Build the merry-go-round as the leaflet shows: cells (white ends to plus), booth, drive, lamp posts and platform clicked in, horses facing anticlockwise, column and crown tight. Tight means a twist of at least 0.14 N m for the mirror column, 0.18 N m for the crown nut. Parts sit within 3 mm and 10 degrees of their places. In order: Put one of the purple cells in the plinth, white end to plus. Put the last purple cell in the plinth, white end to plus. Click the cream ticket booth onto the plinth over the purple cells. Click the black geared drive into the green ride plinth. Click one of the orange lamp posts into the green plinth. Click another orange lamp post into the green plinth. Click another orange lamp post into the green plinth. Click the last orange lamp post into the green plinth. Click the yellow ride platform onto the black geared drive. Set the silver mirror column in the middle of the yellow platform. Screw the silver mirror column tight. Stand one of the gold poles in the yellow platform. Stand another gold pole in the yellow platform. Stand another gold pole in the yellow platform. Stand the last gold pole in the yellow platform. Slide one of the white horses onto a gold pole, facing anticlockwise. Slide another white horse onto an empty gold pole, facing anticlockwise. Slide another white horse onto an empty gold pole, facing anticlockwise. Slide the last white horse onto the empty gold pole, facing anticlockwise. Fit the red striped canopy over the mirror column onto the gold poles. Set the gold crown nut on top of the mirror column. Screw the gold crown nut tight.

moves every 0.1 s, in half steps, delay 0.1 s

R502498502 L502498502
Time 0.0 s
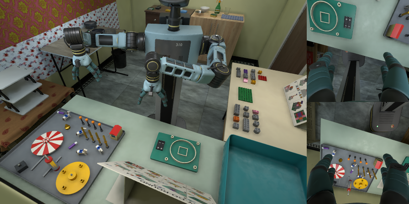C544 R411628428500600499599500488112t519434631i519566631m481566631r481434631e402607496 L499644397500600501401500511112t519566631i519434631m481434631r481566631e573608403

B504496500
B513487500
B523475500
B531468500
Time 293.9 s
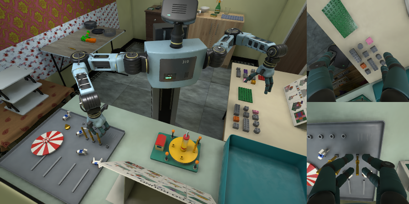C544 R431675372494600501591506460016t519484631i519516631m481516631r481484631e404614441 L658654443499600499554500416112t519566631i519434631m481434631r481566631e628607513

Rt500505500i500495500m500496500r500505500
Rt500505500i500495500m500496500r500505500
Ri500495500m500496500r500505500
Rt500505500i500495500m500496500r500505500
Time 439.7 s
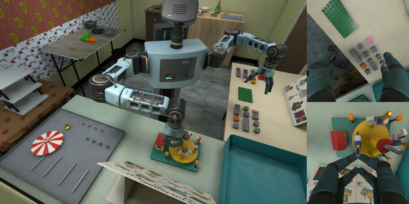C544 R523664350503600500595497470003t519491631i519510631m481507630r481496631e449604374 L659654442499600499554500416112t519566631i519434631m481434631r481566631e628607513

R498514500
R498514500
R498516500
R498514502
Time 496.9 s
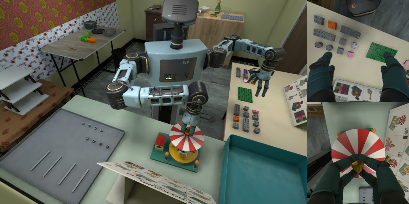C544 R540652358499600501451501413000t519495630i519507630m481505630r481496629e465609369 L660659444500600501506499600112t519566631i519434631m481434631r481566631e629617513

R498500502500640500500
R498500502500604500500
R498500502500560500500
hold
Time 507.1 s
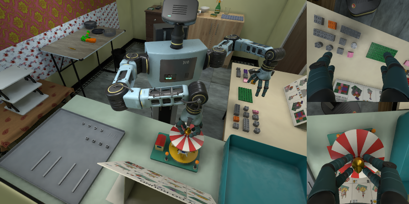C544 R539652357499600499595500468022t519481631i519520631m481519631r481481631e465612369 L660659444500600501506499600112t519566631i519434631m481434631r481566631e629617513

R498500502500346500500
R498500502500346500500
R498498502500346500500
R498498502500346500500
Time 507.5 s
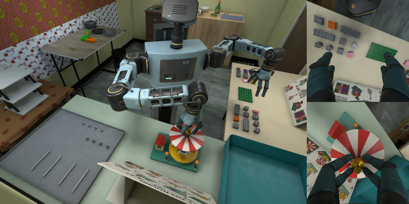C544 R539652357500600499586500551022t519481631i519520631m481519631r481481631e465612369 L660659444500600501506499600112t519566631i519434631m481434631r481566631e629617513

R498498502500346500500e502498500
R496500502500346500500
R496500502500346500500
R496498502500346500500
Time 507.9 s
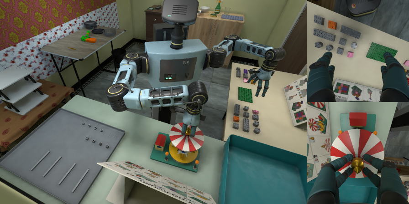C544 R540652357501600500507500600022t519481631i519520631m481519631r481481631e465613369 L660659444500600501506499600112t519566631i519434631m481434631r481566631e629617513

R498498502500346500500
R498498502498346500500
R498500502498346500500e502500500
R498498500500354498500
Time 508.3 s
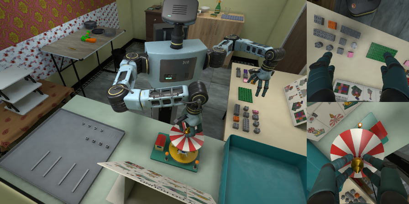C544 R540652357501600501437500578022t519481631i519520631m481519631r481481631e466614369 L660659444500600501506499600112t519566631i519434631m481434631r481566631e629617513

R498498500500394500500
hold
hold
hold
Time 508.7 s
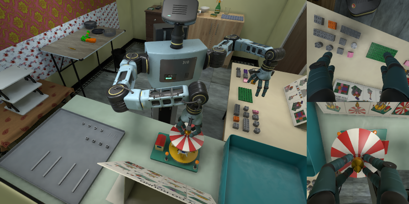C544 R540651357500600501405500533022t519481631i519520631m481519631r481481631e466614369 L660659444500600501506499600112t519566631i519434631m481434631r481566631e629617513

R498500502500498498500
hold
hold
hold
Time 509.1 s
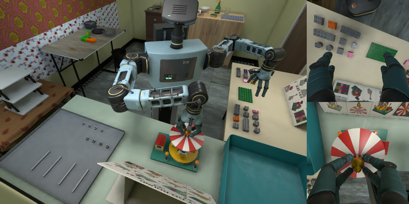C544 R540652357501600501405500531022t519481631i519520631m481519631r481481631e466614369 L660659444500600501506499600112t519566631i519434631m481434631r481566631e629617513

R496498502500504500500t500506499i500496500m500496500r500505500
R496498502500508500500t500506499
R496498500500516500500t500505500
R498498500500524500500t500504500i500496500m500496500r500505500
R498500500500544500500t500504500i500496500m500496500r500505500
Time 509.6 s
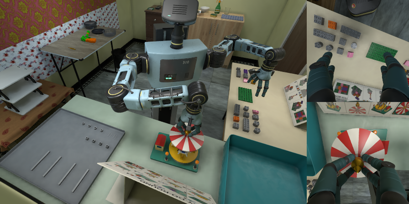C544 R540651357501600501406500534014t519487631i519516631m481516631r481485631e465614369 L660659444500600501506499600112t519566631i519434631m481434631r481566631e629617513

R498500502500568500500t500505500i500496500m500496500e504492500
R498500502500600500500t500504500i500496500m500496500r500505500
R498498502500626500500t499500500i500496500m500496500r500505500
R496498502500640500500i500501500m500496500
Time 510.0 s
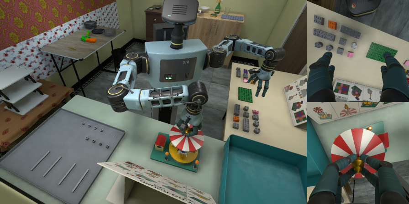C544 R540651357501600501422500563006t519491631i519512631m481512631r481490631e465613369 L660659444500600501506499600112t519566631i519434631m481434631r481566631e629617513

R496498502500648500500t500499500m500501500r500505500
R496498502500650500500t500506498i500495498m500496498r500505498e502494500
R496498502500650500500t500511496i500488495m500490495r500510495
R496500502500650500500t500514494i500483493m500484493r500513492
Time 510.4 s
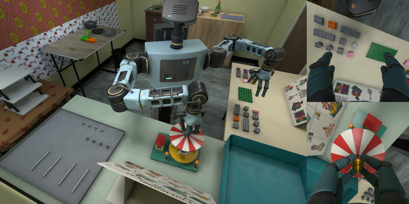C544 R540651357502600500491500600008t519489632i519512631m481511631r481493632e465613369 L660659444500600501506499600112t519566631i519434631m481434631r481566631e629617513

R496500504500650500500m500486494
R496498504500650500500r500513493e502494500
R496496504500650500500t499508496m500488494
R496496502502650500500
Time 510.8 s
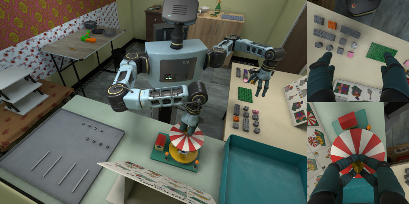C544 R539652357501600499568501574000t519495630i519508630m481507629r481495630e465613369 L660659444500600501506499600112t519566631i519434631m481434631r481566631e629617513

R496498502500650500500
R496498502500650500500e500496500
R496498504500650500500
R498498504500650498500
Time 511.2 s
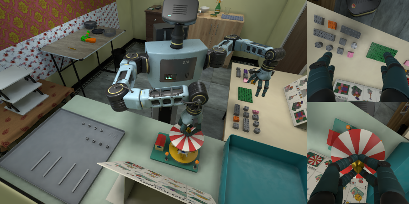C544 R539652357499600499600501499000t519495630i519508630m481507629r481495630e465612369 L660659444500600501506499600112t519566631i519434631m481434631r481566631e629617513

R498498504500650498500e500496500
R498498504500650498500
R498498504500650500500
R498498502500650500500e502494500
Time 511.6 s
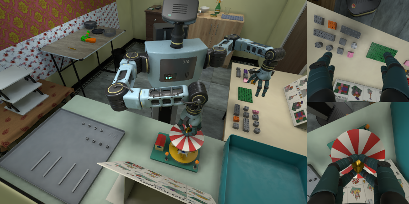C544 R539652357499600500566500425000t519495629i519508630m481507629r481495630e465612369 L660659444500600501506499600112t519566631i519434631m481434631r481566631e629616513

R498498502500650500500 Le502508500
R498498502500650500500e496490502
R498498502500650500500 Le504506496
R498498502500650500500
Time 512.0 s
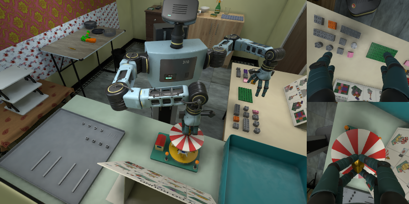C544 R539652358499600501489501401000t519495629i519508630m481507629r481495630e465611369 L660659444500600501506499600112t519566631i519434631m481434631r481566631e629617513

R498498502498650500500
R498498502498650500500
R498498502498642500500
R498498502500602500500
